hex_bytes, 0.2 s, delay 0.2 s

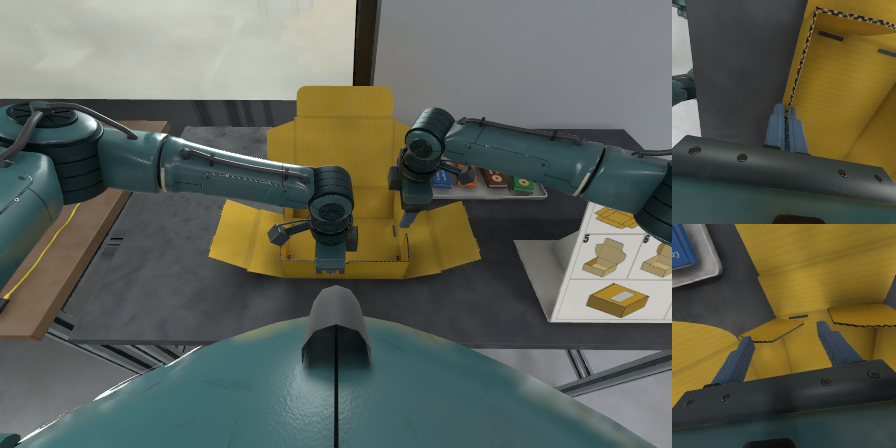R 144 477 434, 0 98 20, 0 20 -98, 80. L -9 505 301, -1 100 5, 1 -5 100, 2. Base. Head 0 52. Camera 565, 0 78 62, 100 0 0

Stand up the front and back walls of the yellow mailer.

7FF8B081F7A380380B468800800800800800800FF4800800800800800
